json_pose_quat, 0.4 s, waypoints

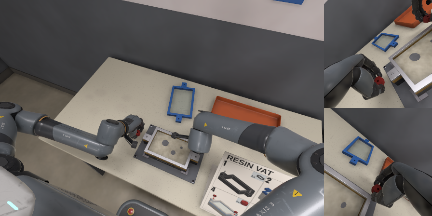R 520 -152 953, 0 0 -100, 100 -2 0, 18, tips 17 29 123, 25 63 124, 6 63 124, -14 43 56. L 438 104 953, 0 0 -100, -100 3 0, 18, tips 17 -29 123, 25 -63 124, 6 -63 124, -13 -42 57. Base. Camera 156 -164 1699, 50 24 -83, 39 -92 -3
{"right": {"position": [0.520, -0.152, 0.953], "rotation": [0.001, -0.714, -0.700, 0.000], "gripper": 0.018, "thumb": [0.017, 0.029, 0.123], "index": [0.025, 0.063, 0.124], "middle": [0.006, 0.063, 0.124], "ring": [-0.014, 0.043, 0.056]}, "left": {"position": [0.438, 0.104, 0.953], "rotation": [0.001, 0.697, -0.717, 0.002], "gripper": 0.018, "thumb": [0.017, -0.029, 0.123], "index": [0.025, -0.063, 0.124], "middle": [0.006, -0.063, 0.124], "ring": [-0.013, -0.042, 0.057]}, "base": [0.000, 0.000, 0.000]}

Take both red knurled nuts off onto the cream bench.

{"right": {"position": [0.591, -0.133, 0.902], "rotation": [0.001, -0.716, -0.698, 0.000], "gripper": 0.003, "thumb": [0.019, 0.050, 0.116], "index": [0.024, 0.053, 0.121], "middle": [0.006, 0.052, 0.120], "ring": [-0.013, 0.043, 0.056]}, "left": {"position": [0.430, 0.142, 0.901], "rotation": [-0.002, 0.747, -0.665, -0.001], "gripper": 0.003, "thumb": [0.019, -0.049, 0.116], "index": [0.024, -0.053, 0.121], "middle": [0.006, -0.055, 0.121], "ring": [-0.013, -0.042, 0.056]}}
